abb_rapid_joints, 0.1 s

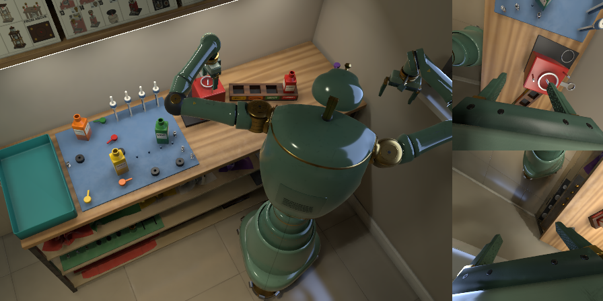R joints 126 57 -95 114 -112 127 -166, 396 -261 1186, 0 0 -100, 0 100 0, 110. L joints 91 107 -67 119 148 -131 20, 272 514 1115, 0 1 -100, 65 76 0, 84. Torso joints 351. Base. Camera -911 89 2451, 53 15 -83, 32 -95 4
T_ROB_R: MoveAbsJ [126.0,56.8,-94.7,114.3,-111.8,127.0,-165.9], vmax, fine, tool0;
T_ROB_R: g_MoveTo 110.0;
T_ROB_L: MoveAbsJ [90.6,107.0,-67.4,118.6,147.6,-131.5,20.3], vmax, fine, tool0;
T_ROB_L: g_MoveTo 83.7;
Set_torso [350.9];
Set_base [0.0,0.0,0.0];

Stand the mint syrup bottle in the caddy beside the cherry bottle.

T_ROB_R: MoveAbsJ [126.1,56.8,-94.7,114.4,-111.9,127.1,-165.9], vmax, fine, tool0;
T_ROB_L: MoveAbsJ [98.7,115.7,-77.7,117.2,142.4,-129.9,-0.2], vmax, fine, tool0;
